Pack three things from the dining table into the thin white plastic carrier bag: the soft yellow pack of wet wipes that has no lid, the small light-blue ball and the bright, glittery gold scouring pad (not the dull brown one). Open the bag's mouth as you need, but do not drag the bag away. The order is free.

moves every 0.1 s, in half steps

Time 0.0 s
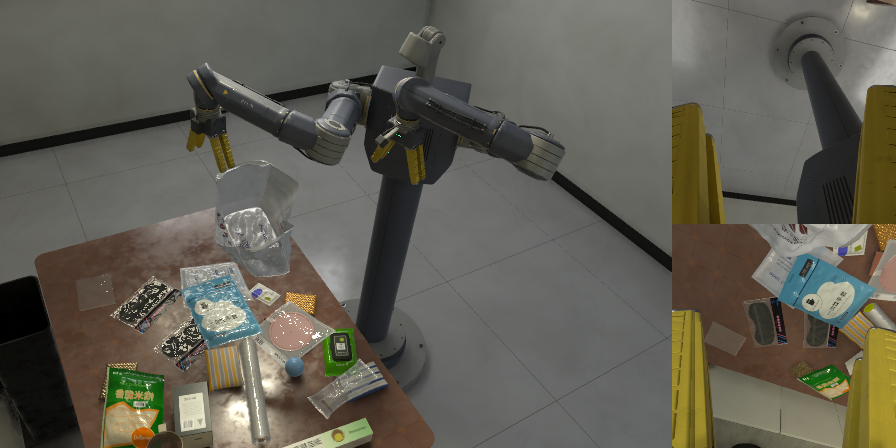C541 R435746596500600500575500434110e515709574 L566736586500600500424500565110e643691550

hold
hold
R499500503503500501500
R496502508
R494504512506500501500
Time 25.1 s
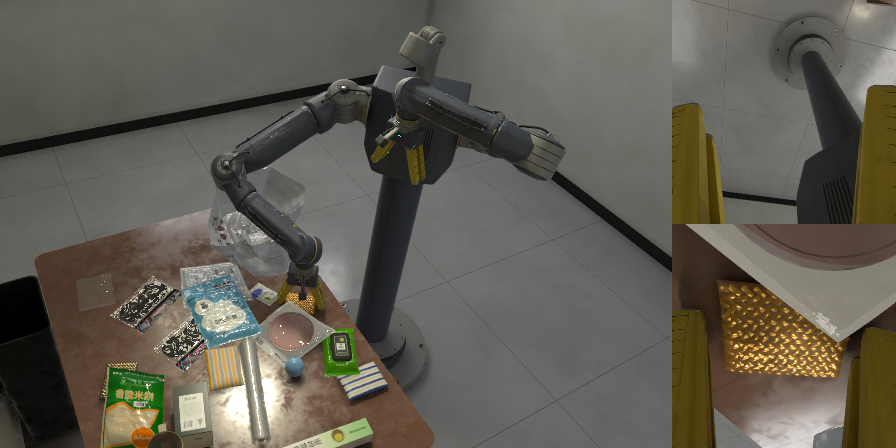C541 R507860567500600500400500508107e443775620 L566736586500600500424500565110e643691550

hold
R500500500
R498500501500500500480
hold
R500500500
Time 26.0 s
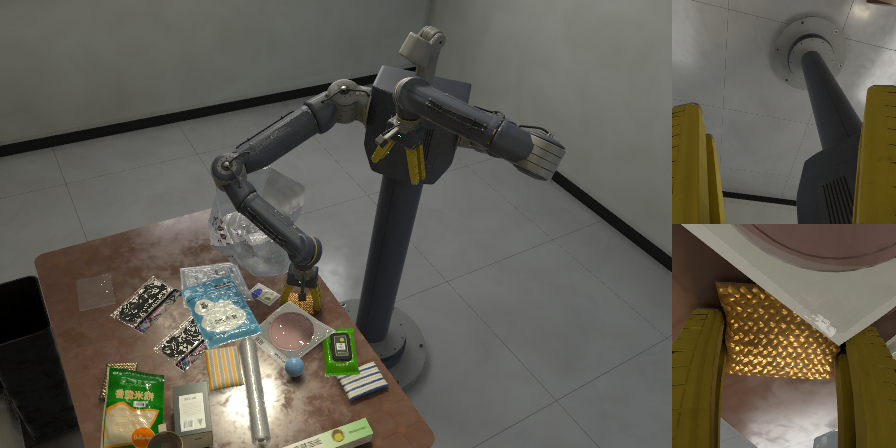C541 R506860567500600500400500508088e443775620 L566736586500600500424500565110e643691550

hold
R502500506
R506500515
R506500523
R507500524
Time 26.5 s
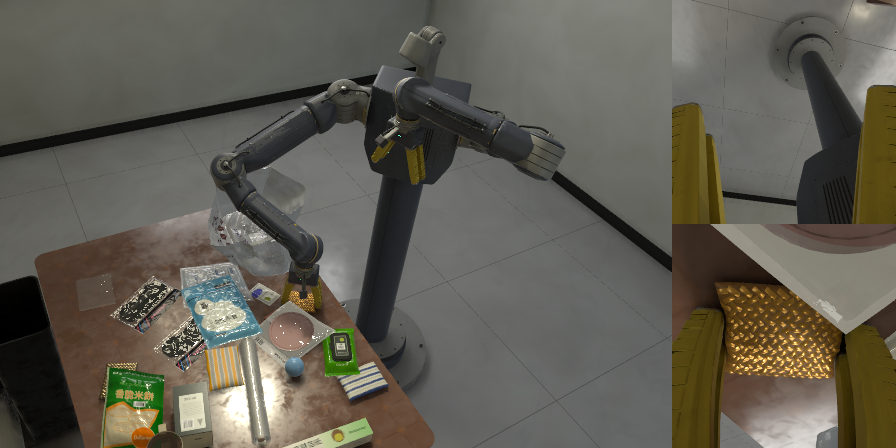C541 R507860570500600500400500508088e443775621 L566736586500600500424500565110e643691550

R505502518
R504502509
hold
R500500500
R500500500500500500490
R500500500500500500490
R500500500500500500490
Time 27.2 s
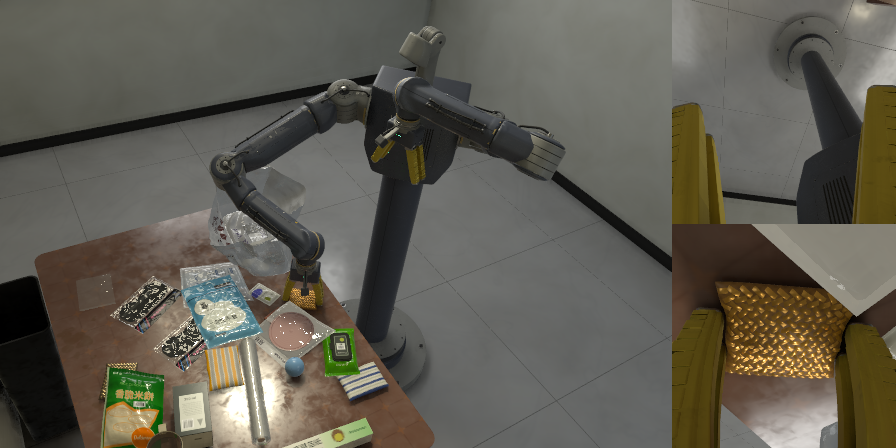C541 R508860572500600500400500508088e442776622 L566736586500600500424500565110e643691550

hold
hold
R500500500500500500490
R500500500500500500490
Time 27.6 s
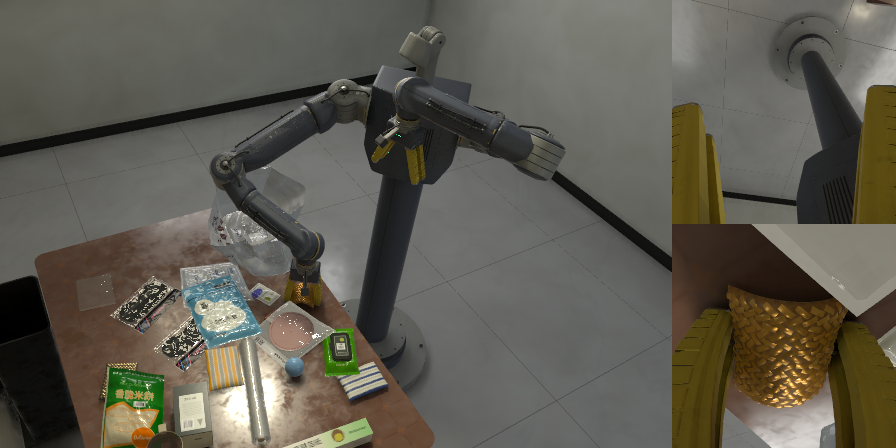C541 R508860572500600500400500508072e442776622 L566736586500600500424500565110e643691550

R500500500500500500490
R500500500500500500490
R500500500500500500490
R500502500500500500490
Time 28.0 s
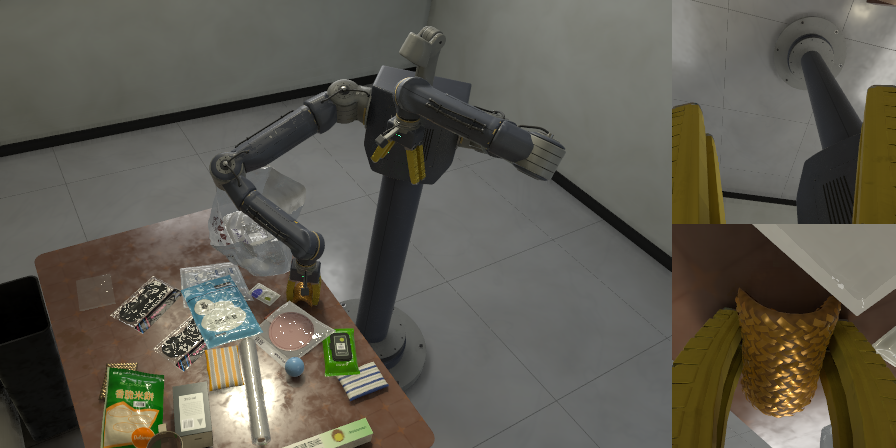C541 R508860572500600500400500508055e442776622 L566736586500600500424500565110e643691550

R500502500500500500490
R500500500500500500490
R500500500500500500490
R500500500500500500490
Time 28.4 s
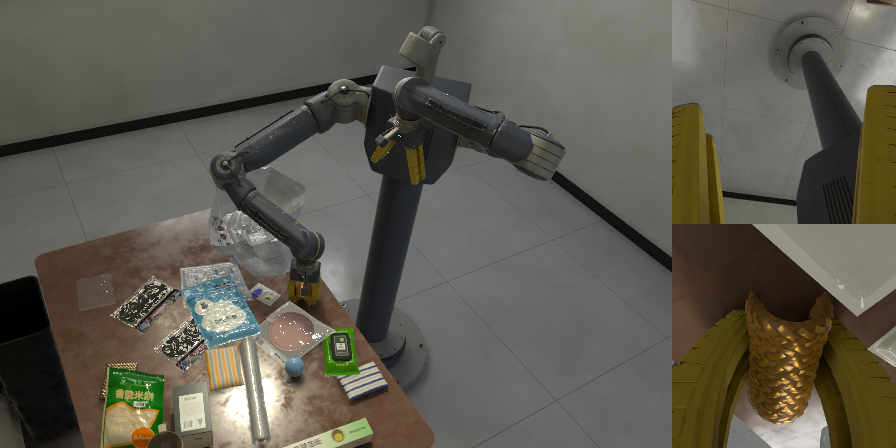C541 R508860572500600500400500508038e442776622 L566736586500600500424500565110e643691550

R500500500500500500490
hold
hold
hold
hold
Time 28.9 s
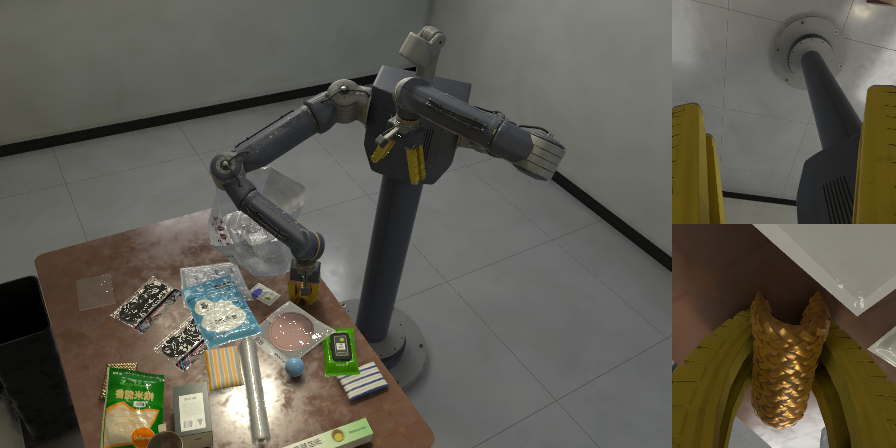C541 R508860572500600500400500508029e442776622 L566736586500600500424500565110e643691550

R500490500
R500476500
R499454498
R499436498
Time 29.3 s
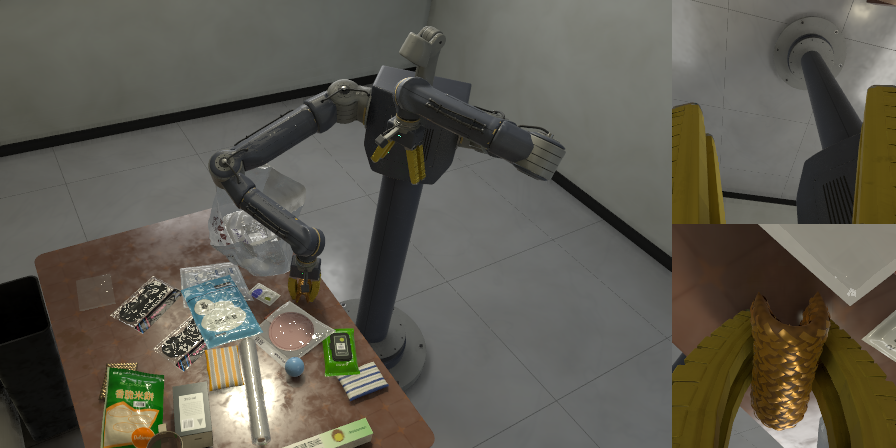C541 R508855572500600500400500507029e441773622 L566736586500600500424500565110e643691550

R496420498e485446493
R495412496
R495412496
R494422499
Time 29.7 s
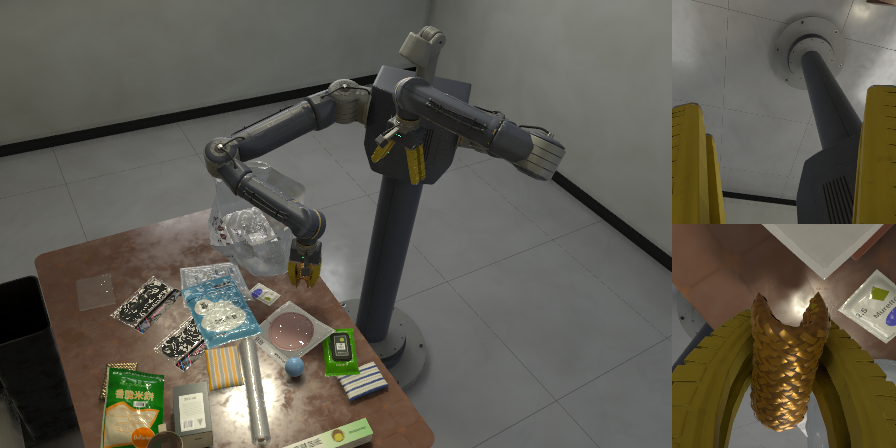C541 R507836572500600500400500508029e438761621 L566736586500600500424500565110e643691550

R496444498
R499468498
R499486498
hold
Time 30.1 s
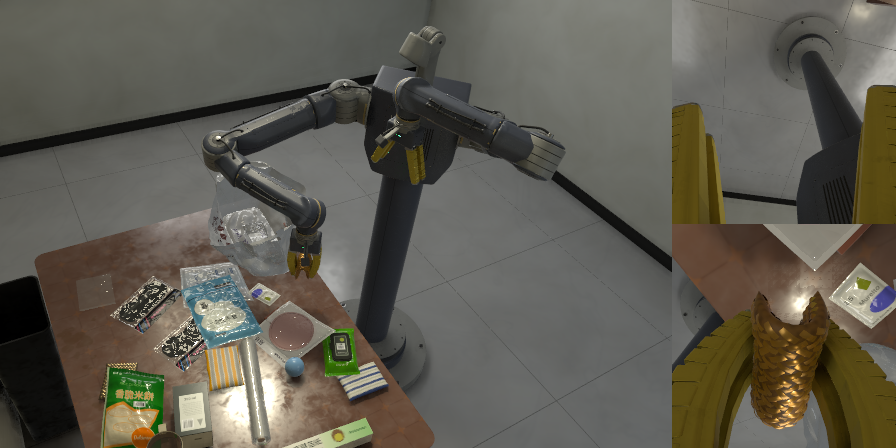C541 R507828571500600500400500508029e437756621 L566736586500600500424500565110e643691550

hold
hold
hold
hold
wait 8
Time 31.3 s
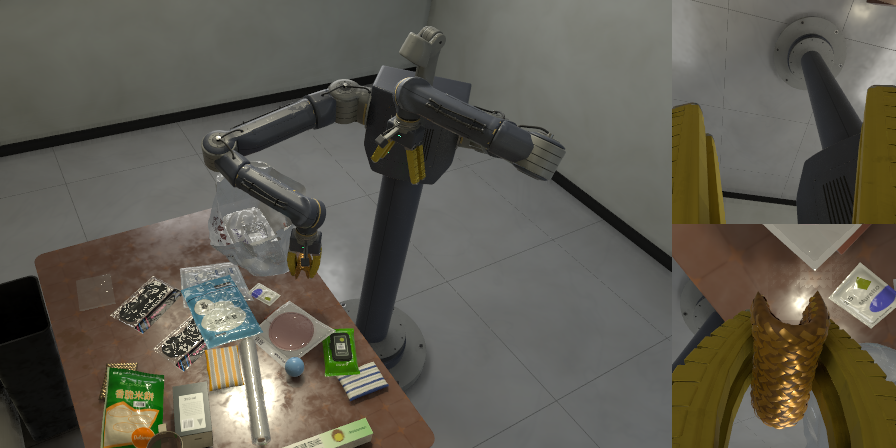C541 R506828571500600500400500508029e437756621 L566736586500600500424500565110e643691550

hold
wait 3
R499486503500498500500
R496470505
R490444510500496500500
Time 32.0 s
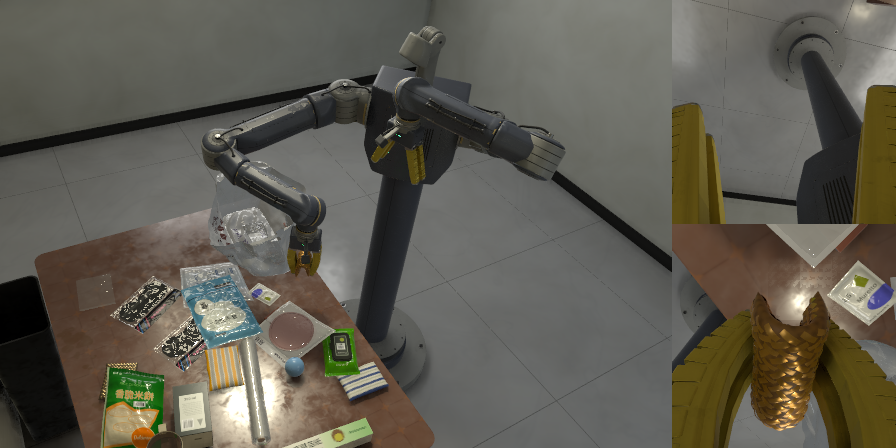C541 R506824572500600500400500507029e436754621 L566736586500600500424500565110e643691550

R487422516500492500500
R481410525500490500500
R473408535500488500500
R461420553502486499500
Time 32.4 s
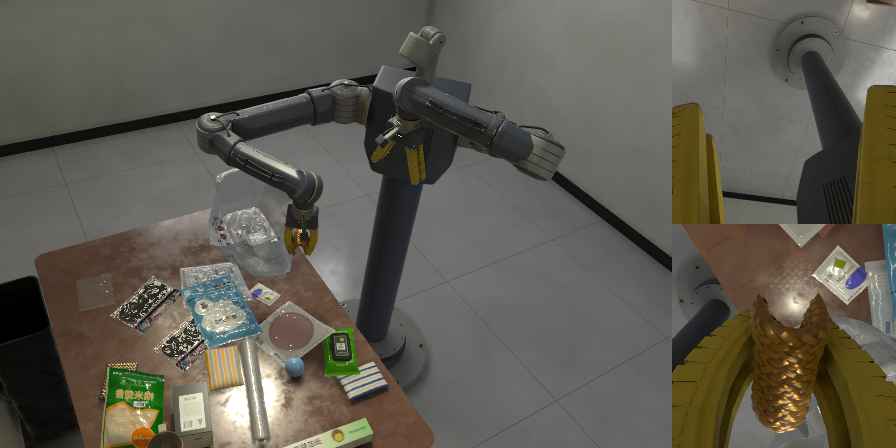C541 R502806577500600499400500499029e431743628 L566736586500600500424500565110e643691550

R453438569502486496500
R448460580502486496500
R444480587502484496500
R443492590504484495500
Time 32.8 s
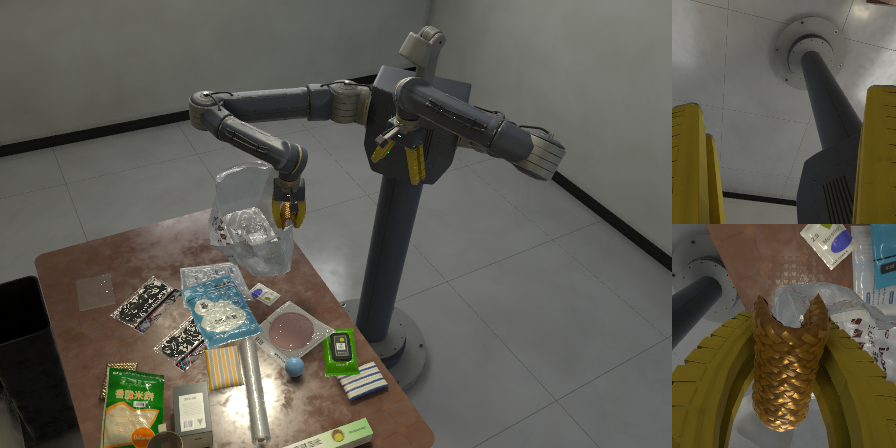C541 R491796594503600500401503488029e423737650 L566736586500600500424500565110e643691550

R440496590504486495500
R440500590504486495500
R442500591502486496500
R442500591502488496500
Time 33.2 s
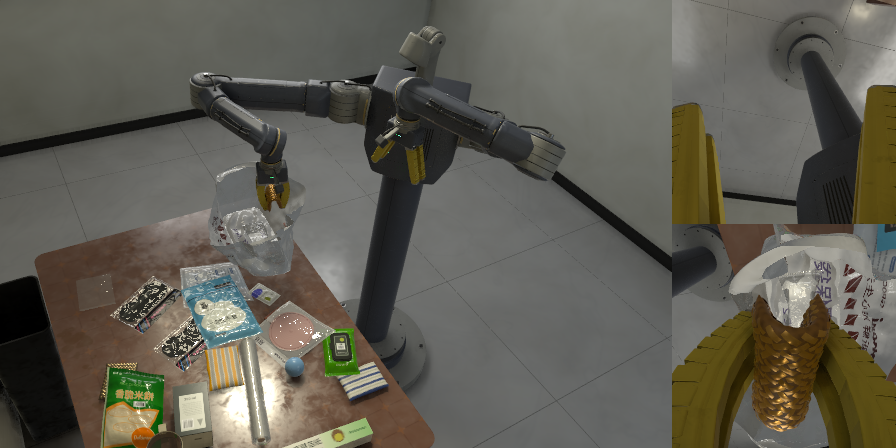C541 R478796614507600501403507477029e418737679 L566736586500600500424500565110e643691550

R442500591502486496500
R443500590502486496500
R443500590502486496500
R443508590502486496500e538508625
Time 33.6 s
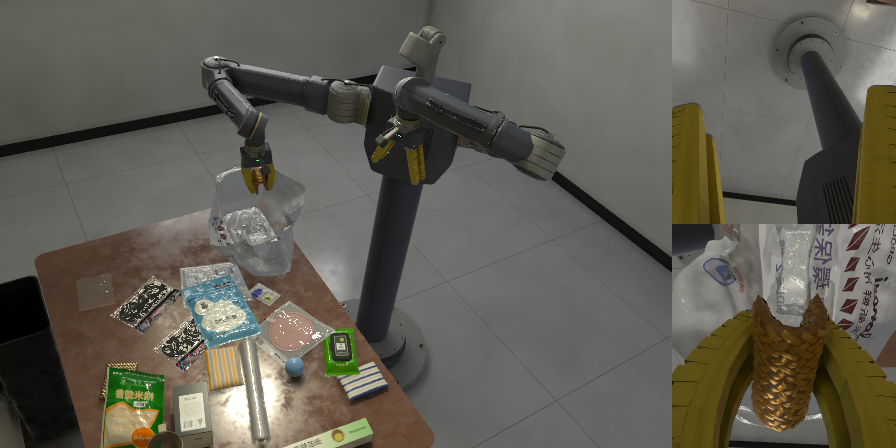C541 R465796634510599503406511467029e423738711 L566736586500600500424500565110e643691550

R445520586502486496500e543508616
R451542580502488499500e544504599
R458562570501492504500e541498581
R471580554498496508500e531500556
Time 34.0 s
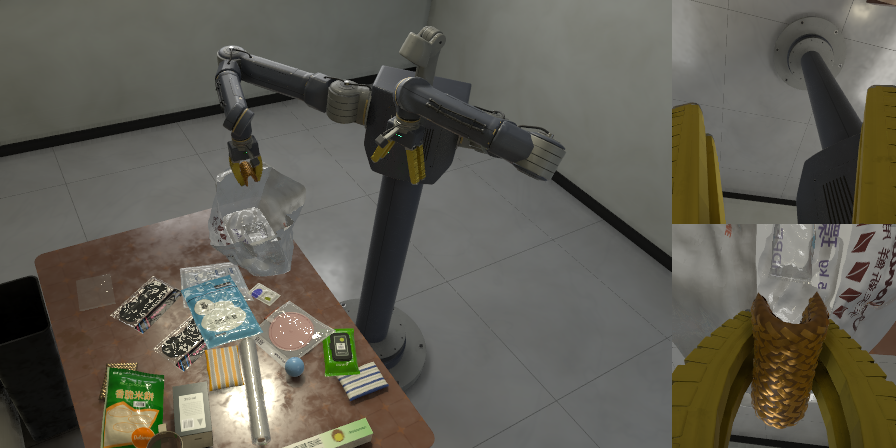C541 R455802650512599504409513460029e432739734 L566736586500600500424500565110e643691550

R482594537497498509500e520502532
R489600527497500509500e509506513
R493602522497500509500e501508502
R495602518497500509500e494512492
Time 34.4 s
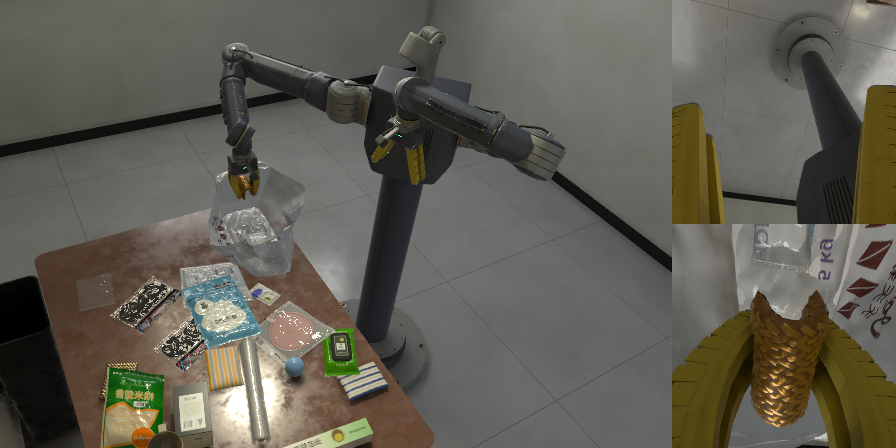C541 R451823658506600503409507458029e435740738 L566736586500600500424500565110e643691550

R496600512496500508500e490514482
R498586508495500506500e485506474
R499570506496500505500e479494463
R499558503e477490455
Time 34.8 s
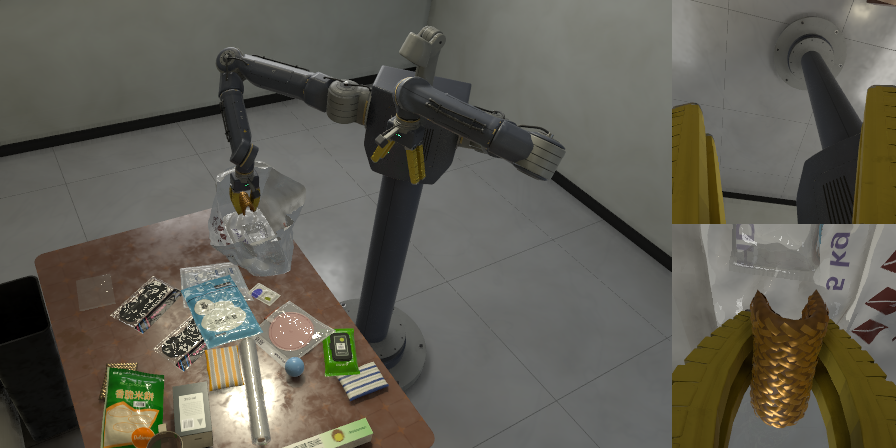C541 R451846661500600500409500458029e431741731 L566736586500600500424500565110e643691550

R498552501e477492453
R500542500e480494458
R500530500500500500540e484496467
R500516500500500500540
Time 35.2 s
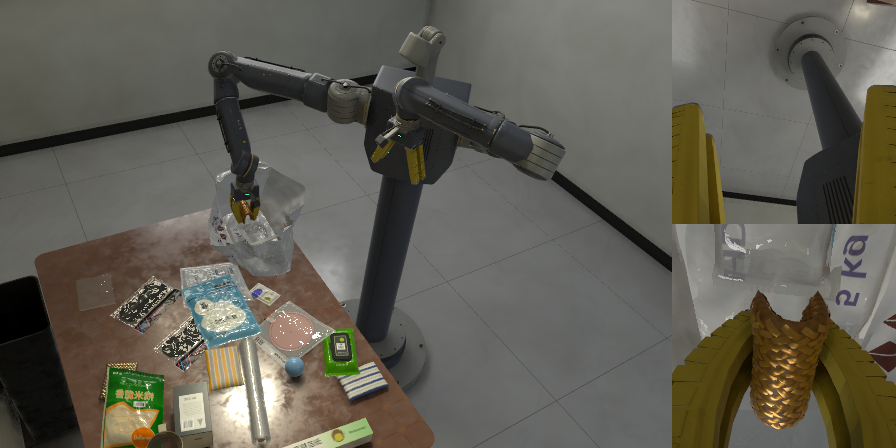C541 R450855661500600500409500458029e427740722 L566736586500600500424500565110e643691550

R500506500500500500540
R500500500500500500540
R500498500500500500540
R500500500500500500540
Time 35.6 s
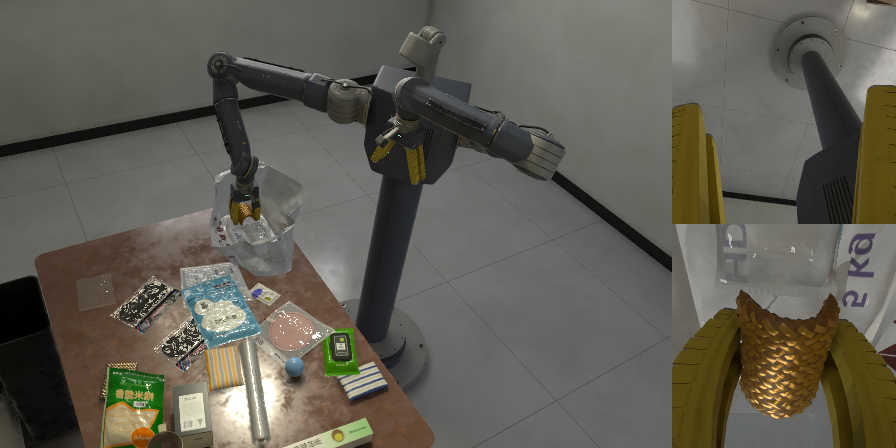C541 R450856661500600500409500458065e427740721 L566736586500600500424500565110e643691550

R500500500500500500534
hold
hold
hold
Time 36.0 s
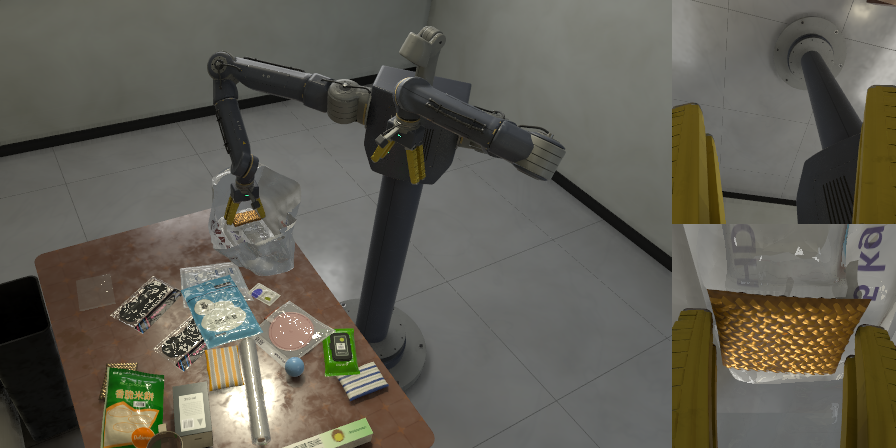C541 R450856661500600500409500458100e427740721 L566736586500600500424500565110e643691550

hold
hold
hold
hold
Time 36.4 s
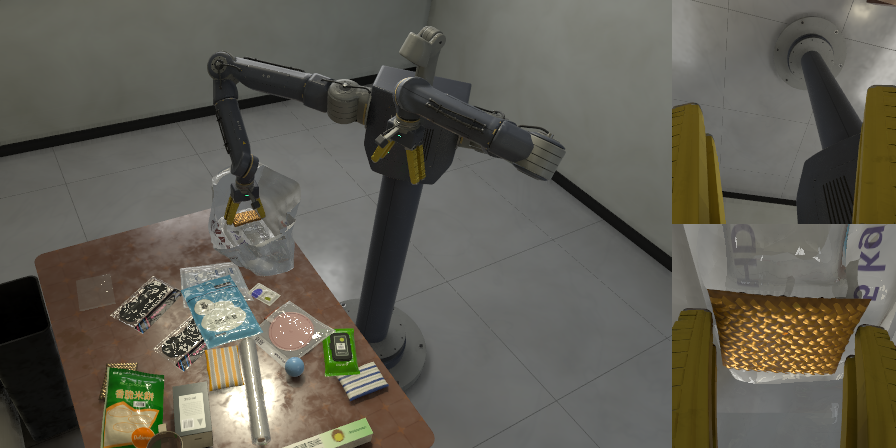C541 R450856661500600500409500458100e427740721 L566736586500600500424500565110e643691550

hold
hold
hold
hold
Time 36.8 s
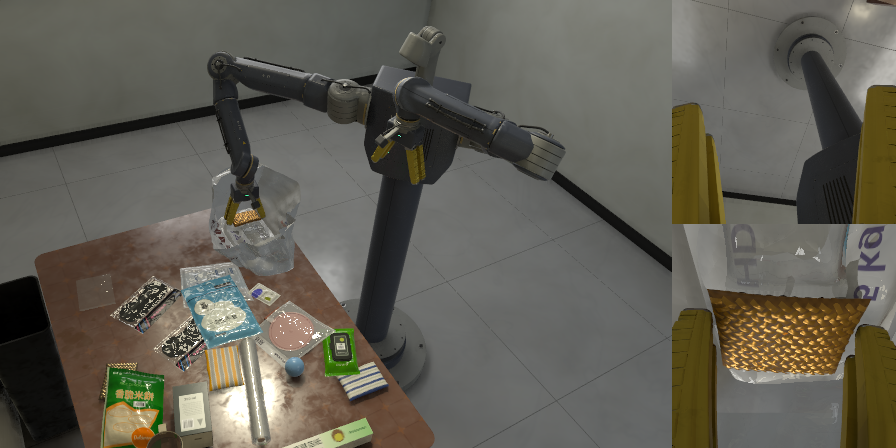C541 R450856661500600500409500458100e427740721 L566736586500600500424500565110e643691550

hold
hold
hold
hold
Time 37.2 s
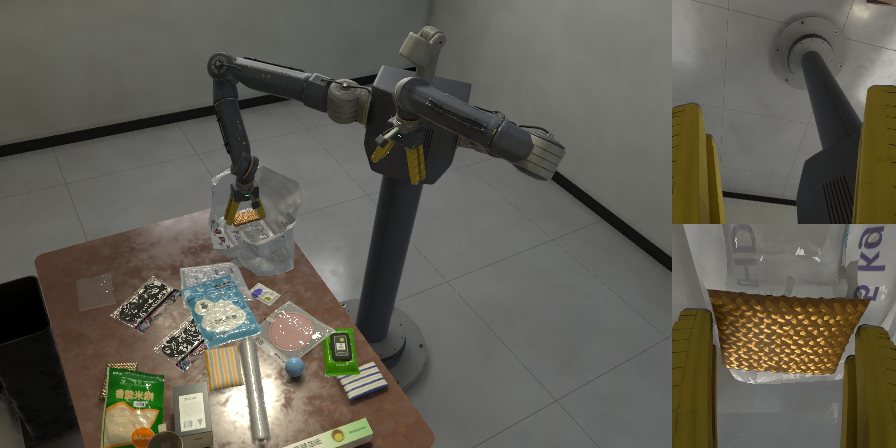C541 R450856661500600500409500458100e427740721 L566736586500600500424500565110e643691550

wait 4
R500500500500500500510
hold
hold
hold
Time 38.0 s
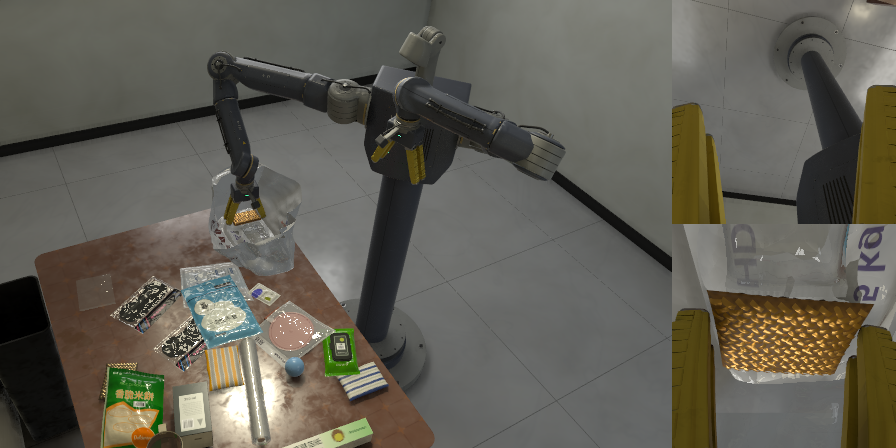C541 R450856661500600500409500458107e427740721 L566736586500600500424500565110e643691550

hold
hold
R500496500
R502484499e501490504
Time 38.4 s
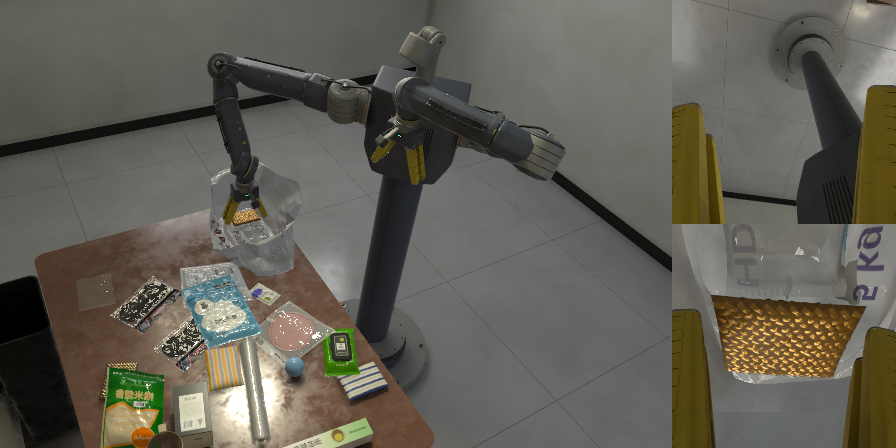C541 R450855661500600500409500458110e427740722 L566736586500600500424500565110e643691550

R501468497e505482511
R501446497
R499426496500500500493
R502414492501500497500
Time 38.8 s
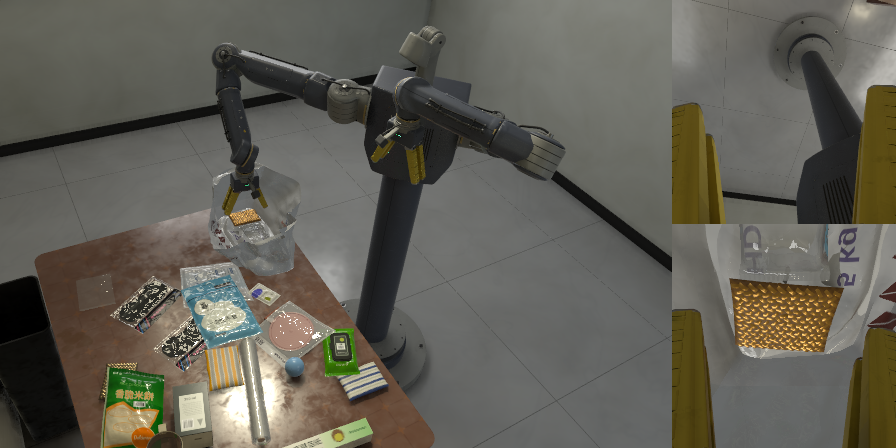C541 R451842660500600500409500458110e429735728 L566736587500600500424500565110e643691550

R502408489504500495486
R503400486504500492500e517486532
R505396482503500491486e515492526
R505394479503500491500e509492513
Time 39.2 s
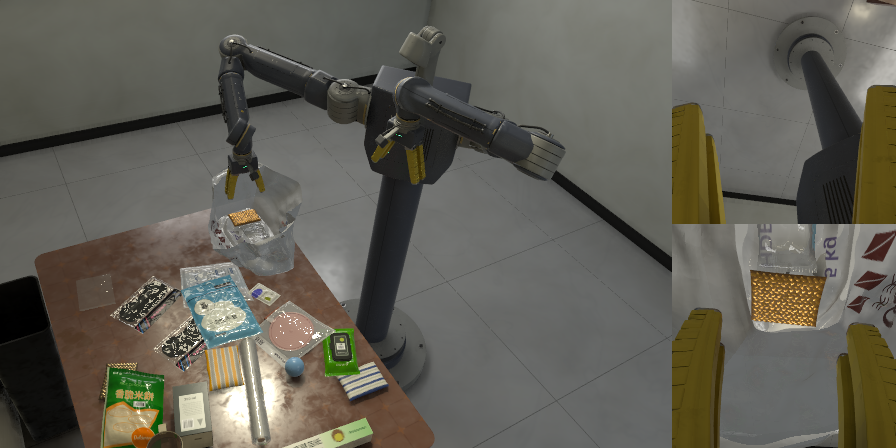C541 R451819657506600502409506458089e434732735 L566736587500600500424500565110e643691550

R508398473506500491492e497494495
R513404459506500491500e482502471
R521416442504500492500e470510446
R527434423e458518417
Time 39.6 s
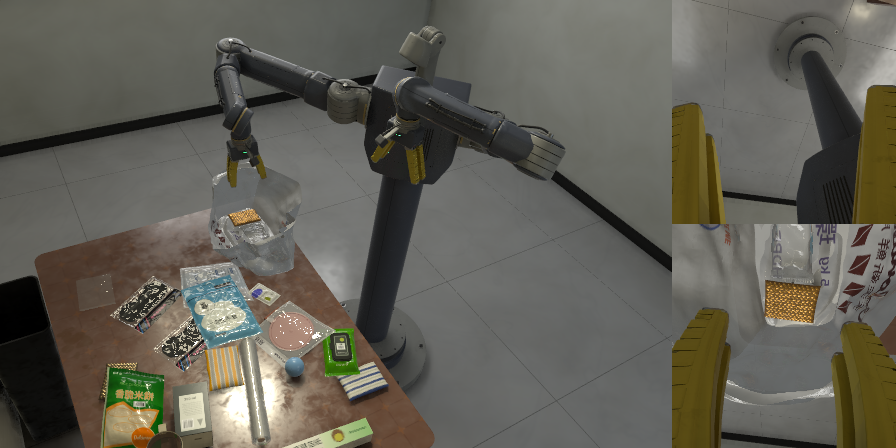C541 R455799647511599505410512458082e431732730 L566736587500600500424500565110e643691550

R531456408500500500500
R534476398498500504500
R538490396498500504500
R538496396498498504500
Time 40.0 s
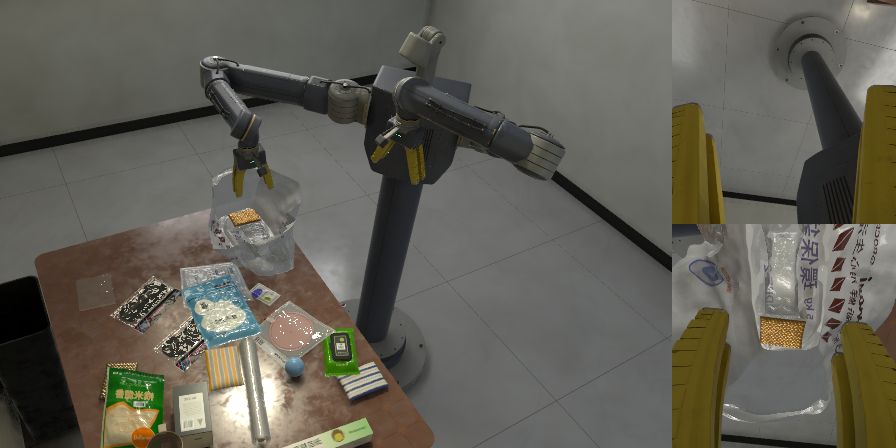C541 R463795625508600504410509458082e421737704 L566736586500600500424500565110e643691550

R536498397498498504500
R536498397498500504500
R536498397496500505500
R536500397496500505500e506510375
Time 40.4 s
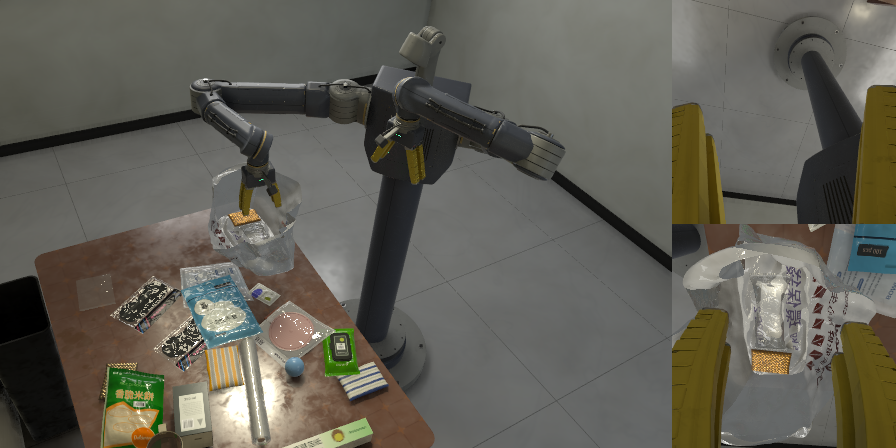C541 R471794602505600502410505457082e419742675 L566736586500600500424500565110e643691550

R537500399496500505500
R536502397496498505500
R536506397496498505500
R534508398498500504500
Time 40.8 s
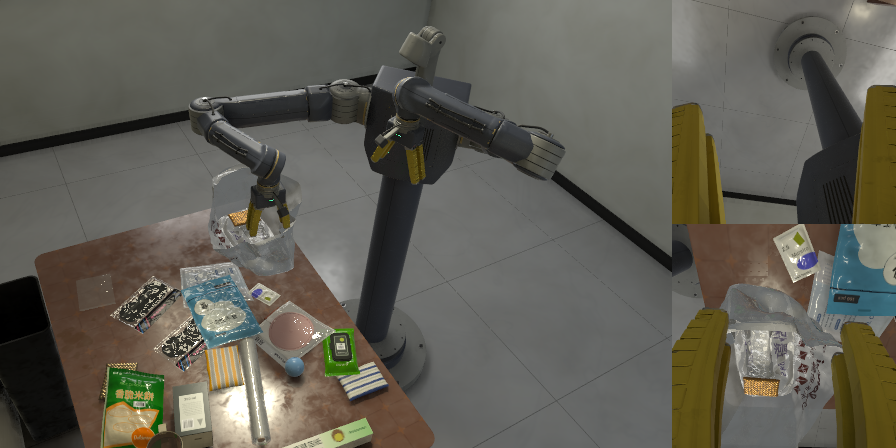C541 R479795580501600501410502457082e423744649 L566736586500600500424500565110e643691550

R536510400498500504500
R534514398
R533516400
R533518400
